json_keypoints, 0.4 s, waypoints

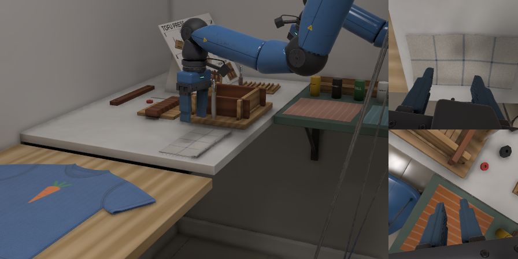R 359 -245 157, 30 -7 -95, 66 -70 26, 22. L 515 147 84, 1 5 -100, -19 -98 -5, 60. Base. Camera -119 1388 506, 43 -85 -32, -89 -45 -1
{"right": {"points": [323.3, -236.6, 271.5, 344.7, -230.0, 151.7, 372.7, -259.8, 162.5]}, "left": {"points": [513.4, 141.3, 203.3, 507.2, 108.0, 81.4, 522.1, 186.8, 85.6]}, "base": [0.0, 0.0, 0.000]}

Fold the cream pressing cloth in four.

{"right": {"points": [311.3, -274.5, 266.5, 332.5, -268.4, 146.7, 358.7, -299.9, 157.1]}, "left": {"points": [526.8, 131.2, 200.9, 526.6, 90.4, 81.1, 527.3, 170.7, 80.6]}, "base": [0.3, -0.5, 0.000]}
